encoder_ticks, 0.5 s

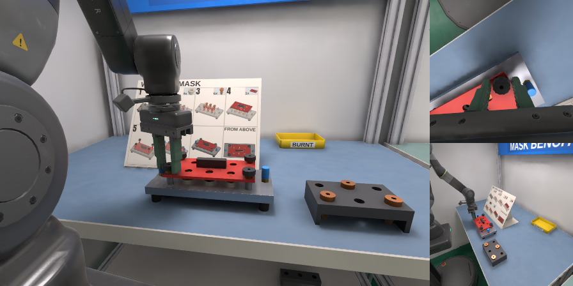R joints -14 27 115 0 38 -147, 397 16 85, 0 0 -100, 32 95 0, 35. Torso joints 477. Base. Camera -9 -212 265, 92 28 -28, 28 -96 -2
1891,2352,3361,2051,2478,370,35,477,0,0,2048

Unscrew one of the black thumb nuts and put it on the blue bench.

1891,2352,3363,2050,2476,1093,35,477,0,0,2048
